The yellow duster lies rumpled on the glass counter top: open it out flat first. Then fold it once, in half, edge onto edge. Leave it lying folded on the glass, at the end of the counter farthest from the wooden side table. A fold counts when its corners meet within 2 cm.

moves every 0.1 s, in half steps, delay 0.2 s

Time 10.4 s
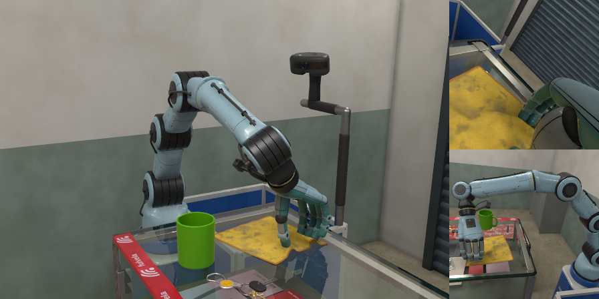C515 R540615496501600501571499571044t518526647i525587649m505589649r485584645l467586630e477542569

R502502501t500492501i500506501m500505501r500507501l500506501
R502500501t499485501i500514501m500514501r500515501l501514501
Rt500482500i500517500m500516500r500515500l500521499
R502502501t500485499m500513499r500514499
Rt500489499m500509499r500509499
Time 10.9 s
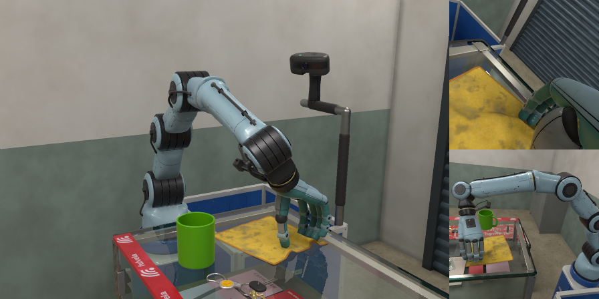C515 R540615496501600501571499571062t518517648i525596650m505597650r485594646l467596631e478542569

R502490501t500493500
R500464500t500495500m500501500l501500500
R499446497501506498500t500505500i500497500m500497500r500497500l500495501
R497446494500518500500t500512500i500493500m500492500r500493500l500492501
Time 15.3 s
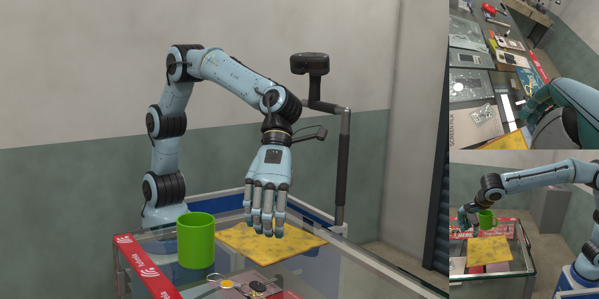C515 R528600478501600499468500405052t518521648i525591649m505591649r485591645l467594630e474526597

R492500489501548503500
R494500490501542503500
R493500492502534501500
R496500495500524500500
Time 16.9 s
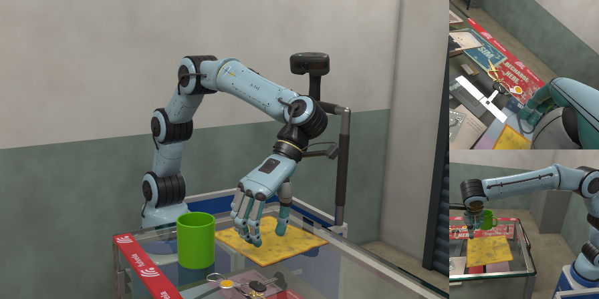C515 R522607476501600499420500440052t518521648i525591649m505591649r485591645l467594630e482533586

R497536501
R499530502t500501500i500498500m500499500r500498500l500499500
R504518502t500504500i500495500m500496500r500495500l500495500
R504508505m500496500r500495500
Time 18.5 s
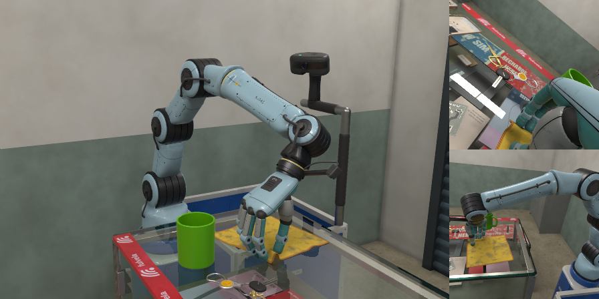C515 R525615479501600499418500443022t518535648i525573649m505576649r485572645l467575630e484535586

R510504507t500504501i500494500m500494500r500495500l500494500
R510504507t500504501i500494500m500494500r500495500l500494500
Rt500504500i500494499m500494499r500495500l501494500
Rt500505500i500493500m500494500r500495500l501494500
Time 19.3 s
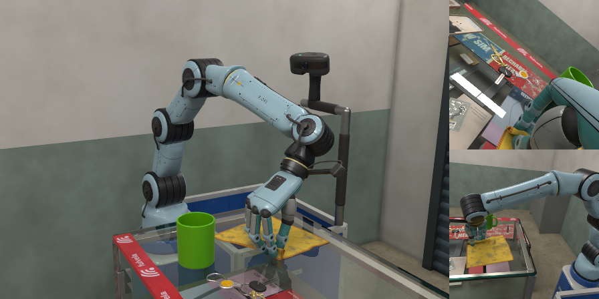C515 R527615480501600499418500443000t518544649i525561650m505561650r485560645l467561630e485535587

Rt501513496i499492497m500497498
Rt502520493i498488495m500495497
Rt502521493
hold
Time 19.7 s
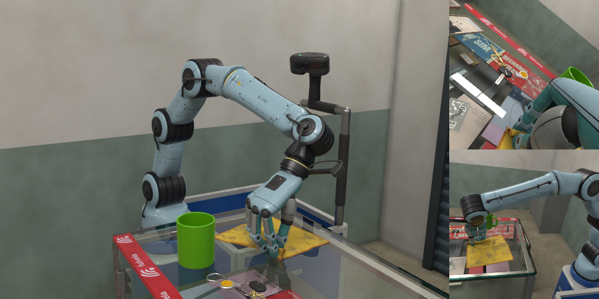C515 R527615480501600499418500443000t517545649i525561650m505559649r485557645l467559630e485535587

R501492503
R506468505
R516444513497500505500
R530430525491500513500
R544434536486500522500
R556444545480500530500
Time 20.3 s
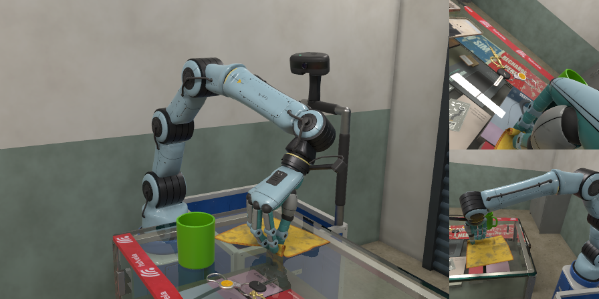C515 R528609481499600498418499443000t517546649i524561650m504559649r485557645l467559630e486534588

R560462545475500535500
R553484541474500538500
R547506536473500540500
R542520533473500540500
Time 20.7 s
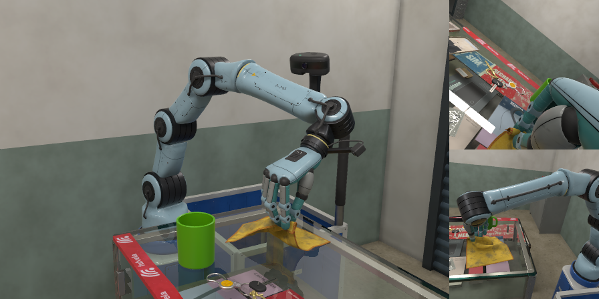C515 R535601487485598489419482444000t517546649i524561650m504559649r485557645l467559630e491534592

R541534530473500540500
R539546529473502540500
R534550526475502535500
R529554522481500528500
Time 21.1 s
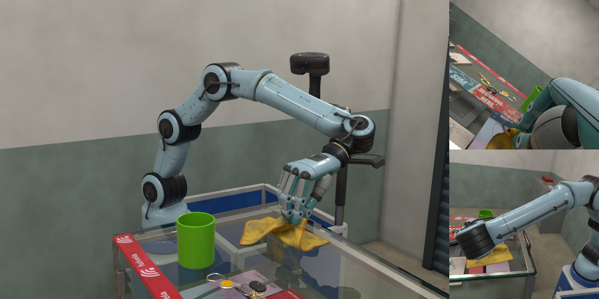C515 R541602492464590474426456449000t517546649i524561650m504559649r485557645l467559630e500539593

R519542515485500519500
R512528508
R504512505497500505500
hold
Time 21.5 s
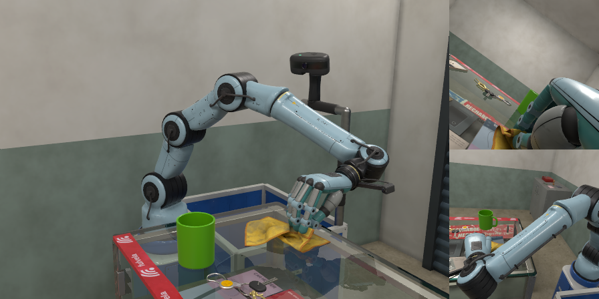C515 R546610495448577463436437456000t517546649i524561650m504559649r485557645l467559630e510547592

hold
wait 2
Rt502513495i500493497m501500498r500504500l500504500
Rt501502498i501504500m500508500r500509500l500509500
Rt501494499i501511500m500513500r500515501l500516501
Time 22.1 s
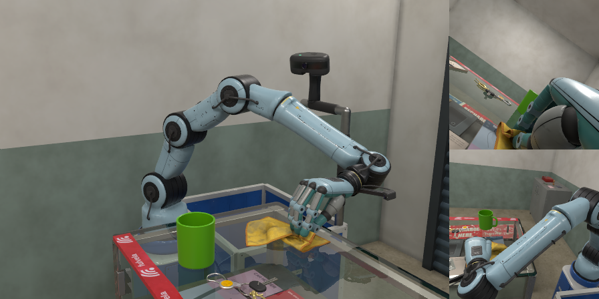C515 R546611496447577463437436457000t517546648i525561650m504559649r485558645l467560630e511547592

Rt501492500i500514501m500512501r500512500l500512500
Rt500491501i500509499
Rt500496500i500502499m500502500
Rt500499500
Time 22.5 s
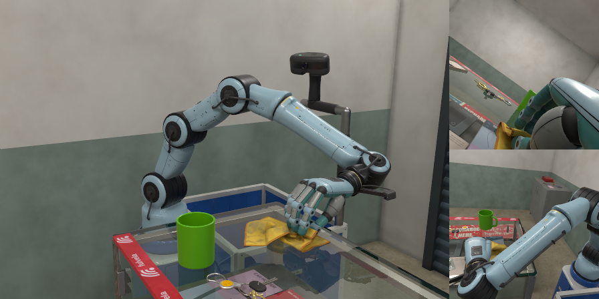C515 R546611496447577463437436456016t518540648i525574650m505573649r485572645l467575630e511547592

R502498501
R515496510
R530492520
R540482527
R541470530t500498500i500502500m500502500r500503500l501503500
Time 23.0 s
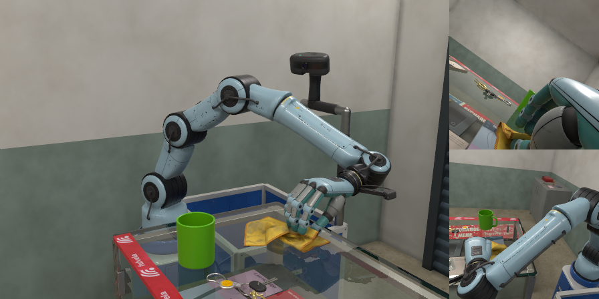C515 R547611496447577463437436457017t518538648i525573649m505573649r485573645l467575630e512547593

R531454527504496497500t500494500i500506500m500506500r500506500l501507500
R516446522508490493500t500491500i500509500m500509500r500509500l500510500
R500450513516482486500t500489500i500511500m500511500r500511500l500511500
R487462507523476482500t500490500i500509500m500509500r500510500l500509500
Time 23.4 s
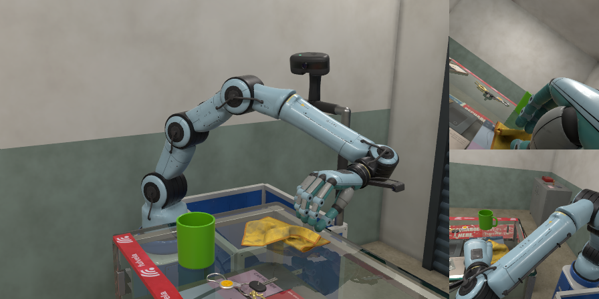C515 R553606501448577463437436455024t518535648i525576649m504577649r485577645l468580630e512546596

R477476501529472479500t500494500m500506500r500506500
R470482500530468477500
R467484499530468477500
R463486497528468476500
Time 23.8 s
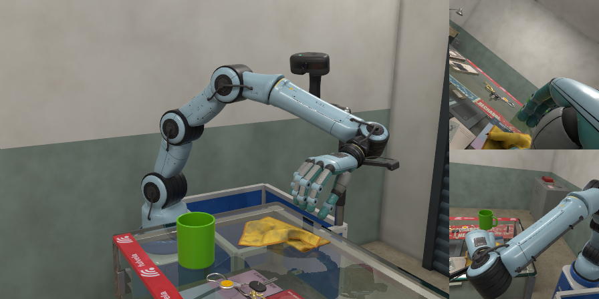C515 R552600502459585467438447442044t518525648i525586649m504587649r485588645l467590630e504539600

R466486496528468476500
R464486495530468477500
R466486496530468477500
R465488493530470477500
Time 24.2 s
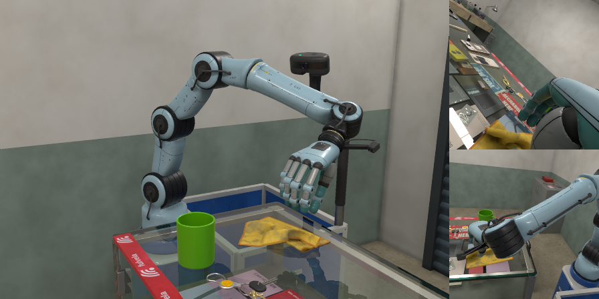C515 R547599502476594476445467423046t518524648i525587649m504588649r485588645l467590630e490530605

R467488494527472478500
R471490494524474479500
R477490497517480484500
R483492498513484489500
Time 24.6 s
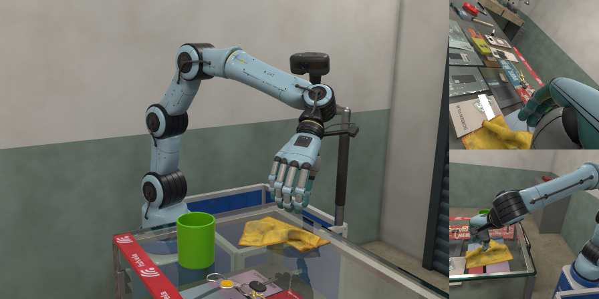C515 R542597502493599492459490409046t518524648i525587649m504588649r485588645l467590630e476523610

hold
hold
R498500499
hold
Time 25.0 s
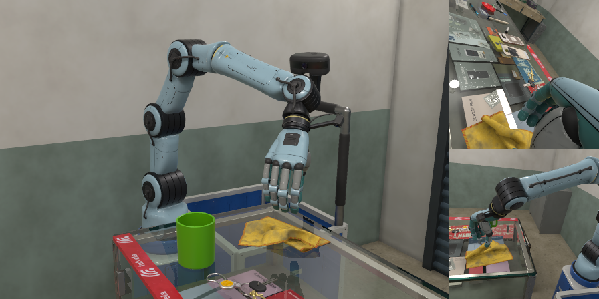C515 R540596502500600499467499406046t518524648i525587649m504588649r485588645l467590630e472522611

hold
hold
R481508497500496500500t500503500i500498500m500497500r500497500l500497500
R461516493500492500500t500504500i499500500m500499500
R433526490500488500500t500509499i499497500m500498500
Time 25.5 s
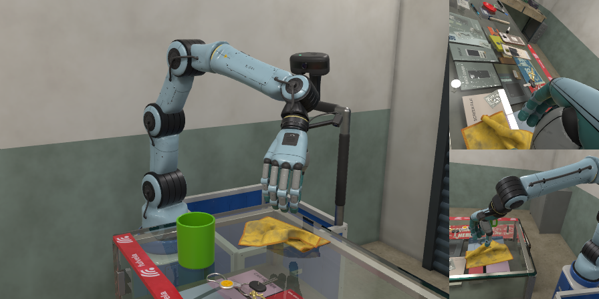C515 R539596502500600499467499406046t518524648i525587649m504588649r485588645l467590630e472522611

R417530486500484500500t500501500i500499500m500499500
R403536483500482500500t500503500i500498500m500498500
R398542483500480500500t500496500m500499500
R414550487500484500500t500497500
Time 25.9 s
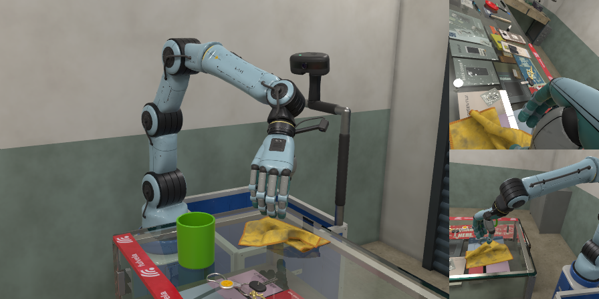C515 R529600500500600500474500403038t518530647i525585649m505585649r485585645l467588630e465520614

R437554492500488500500
R464554495
R483546498
R496536500
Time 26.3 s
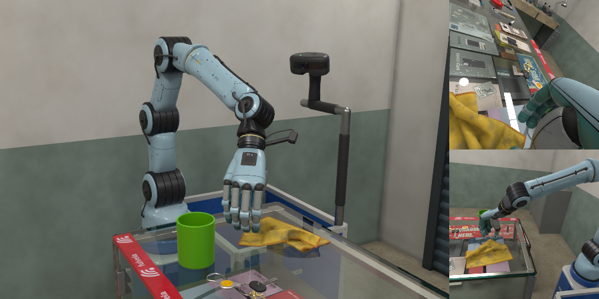C515 R515609497500600500483500401040t518527648i525584649m505584649r485585645l467588630e460520616

R500528500t500501500m500498500r500498500l500499500
R501518503t500504500i500496500m500495500r500495500l500496500
R502508505r500495500l500496500
R501506507m500495500r500495500l500495500
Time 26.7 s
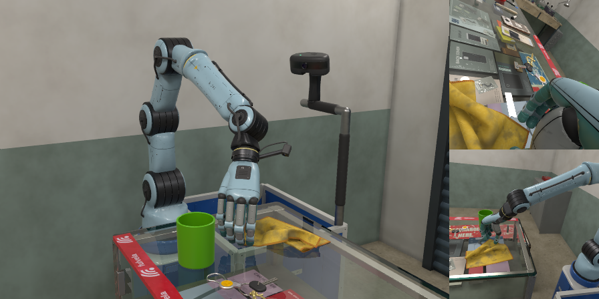C515 R514615497500600500484500401039t518527648i525584649m505583649r485584645l467587630e461521615

R501506507t500503500i500496500m500495500r500495500l500495500
R501506507t500503500m500495500r500495500l500495500
R501504507i500496500m500495500r500495500l500495500
R500506509t500503500i500496500m500495500r500495500l500494500
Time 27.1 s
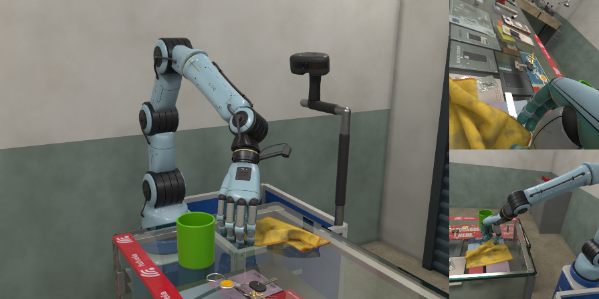C515 R514615498500600500484500401029t518531647i525579649m505577649r485577645l467581630e461521616

R500506509i500496500m500495500r500495500l500494500
R502506510t500502501i500496500m500495500r500494500l500494500
R503506508t500502501i500496500m500495500r500494500l500494500
R503506508t500502501i500496500m500495500r500494500l500494500
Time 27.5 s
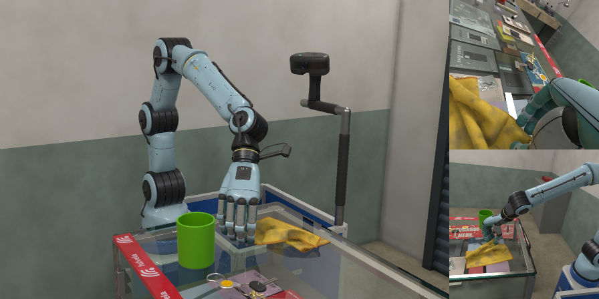C515 R514615499500600499484499401021t518535647i525575649m505571649r485572645l467574630e460521617

R501506507t500503500i500496500m500495500r500494500l500494500
R500506509t500503500i500496500m500495500r500494500l500494500
R500506509t500503500i500496500m500495500r500494500l500494500
R500506509t500503501i500496500m500495500r500495500l501495500
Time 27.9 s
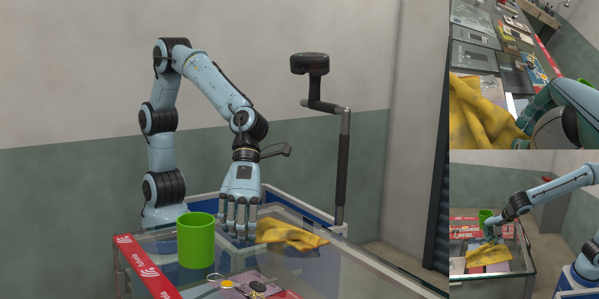C515 R515615500500600500484500401010t518540648i525571649m505565649r485565645l467567630e460521617

R500506509t500503501i500495500m500495500
R501506507t500504501i500495500
Rt500504500i500495500
Rt500505500i500495500
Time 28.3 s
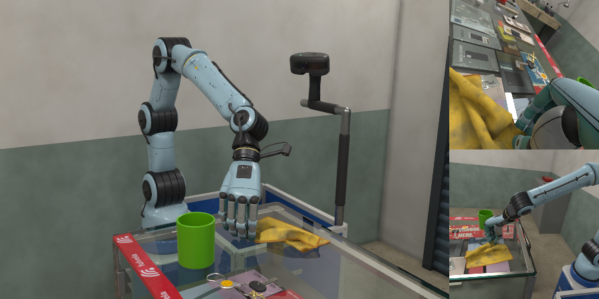C515 R515615502500600499484499401000t518545648i525566649m505559649r485558645l467561630e460520618

Rt500501499i500494499
Rt500505499i500496499m501497499
Rt501512496i500492497m501495498
Rt501519494i499490496m501494497
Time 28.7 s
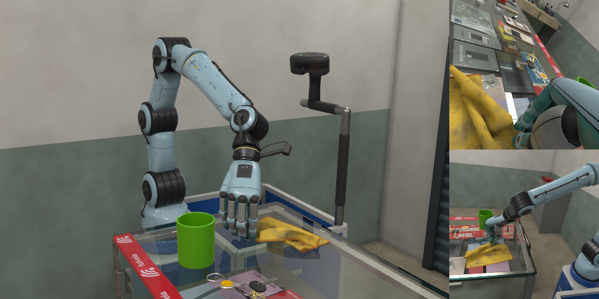C515 R515615502500600499484499401000t518546649i525563650m504559650r485558645l468560630e459520619

Rt502520493i499489496
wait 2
R502484505500506500500
R503464511500514500500
R507446517495522502500
R509446522492528503500
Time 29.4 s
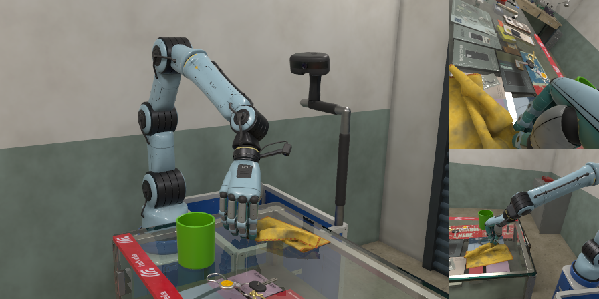C515 R515614502500600500482500402000t518547649i526563650m505559650r485558645l468560630e459520619

R512456529488532505500
R514464534485536508500
R515468537484538510500
R514472539481540510500
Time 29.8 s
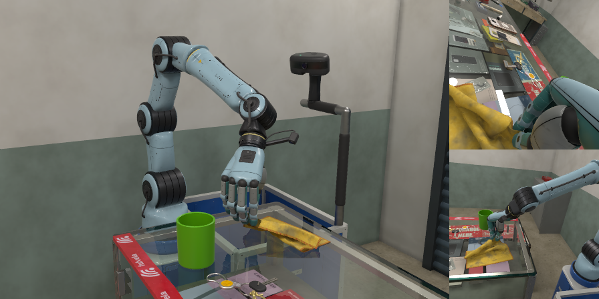C515 R516606506498600495466494406000t518547649i526563650m505559650r485558645l468560630e460520622

R515478537481540510500
R516486538480538512500
R517496536478534516500
R517504536477530522500
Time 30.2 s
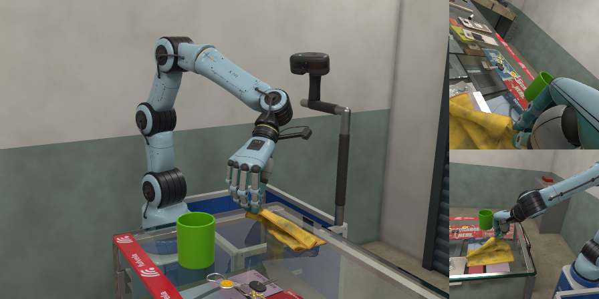C515 R518601512491598485447482417000t518547649i526563650m505559650r485558645l468560630e463520622

R517512533475528526500
R517516532475528527500
R517522532475528527500
R517526532475526527500
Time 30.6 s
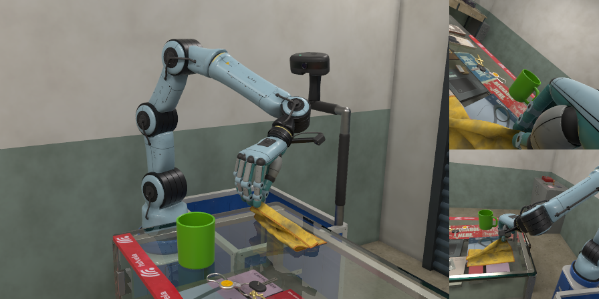C515 R520601517478595476437468430000t518547649i526563650m505559650r485558645l468560630e468522620

R517534532475524526500
R516542531477520527500
R513546527481516524500
R511542522487512520500e559524477
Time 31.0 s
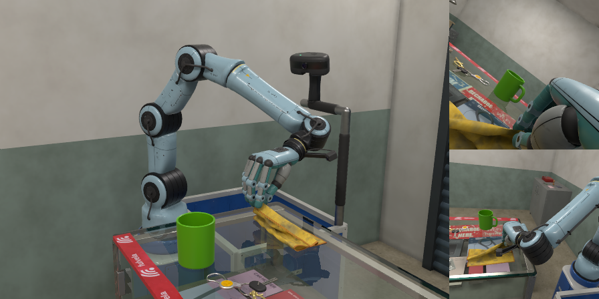C515 R522605522458584466434446448000t518547649i526563650m505559650r485558645l468560630e483528615

R507530513
hold
hold
R499502502
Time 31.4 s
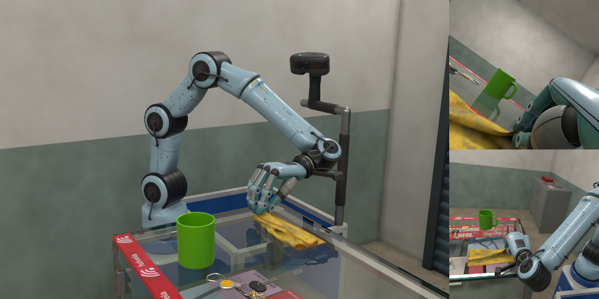C515 R523611526448577463437436456000t518547649i526563650m505559650r485558645l468560630e490531612

hold
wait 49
R495484493503498495500
R488466485506496489500
R476450476510494485500
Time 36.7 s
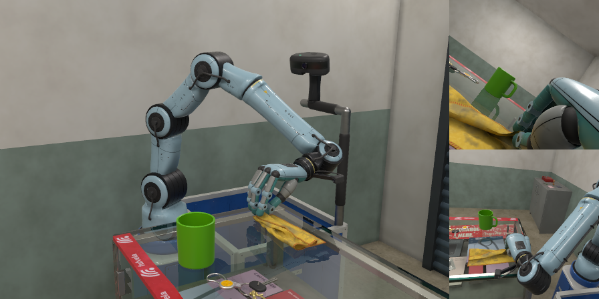C515 R523611526447577463437436456000t518547649i526563650m505559650r485558645l468560630e490531612

R472446472514492482500
R466446469515492481500
R466450469515492481500
R469460473512494481500
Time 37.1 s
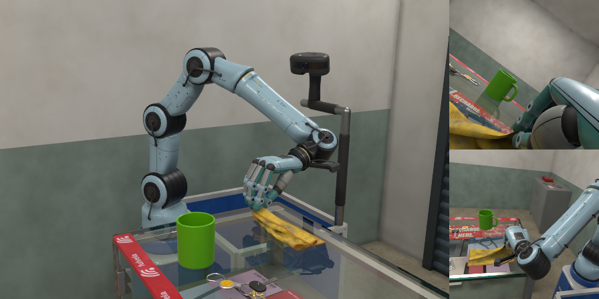C515 R521605523454582466434443452000t518547649i526563650m505559650r485558645l468560630e483527614

R475468478509496487500
R484482487506498492500
hold
R496496498
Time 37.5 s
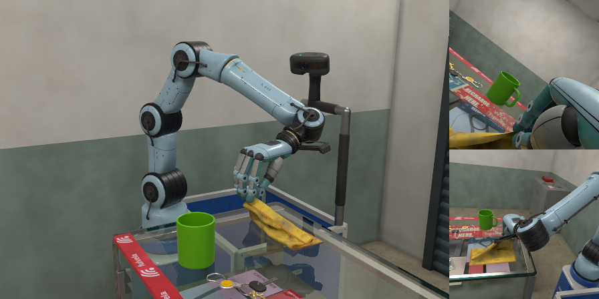C515 R516598518464589471430454445000t518547649i526563650m505559650r485558645l468560630e474523617

hold
hold
hold
hold
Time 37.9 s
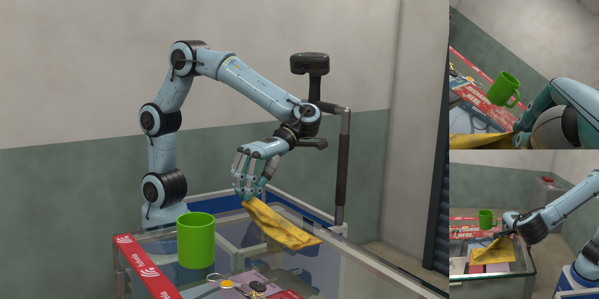C515 R515597517466590472430456444000t518547649i526563650m505559650r485558645l468560630e473523617

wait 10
R502508505495502504500
R504518509490504511500
R506528514485506519500
R509534518483506525500
R514534521484508523500
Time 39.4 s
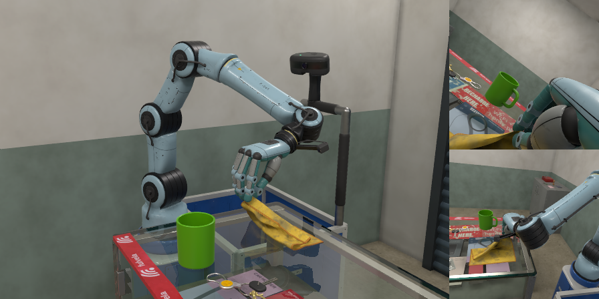C515 R515599518461587469431450447000t518547649i526563650m505559650r485558645l468560630e476524616

R521530524486508518500
R530526529491508513500
R537522533494506508500
R540522532497506505500
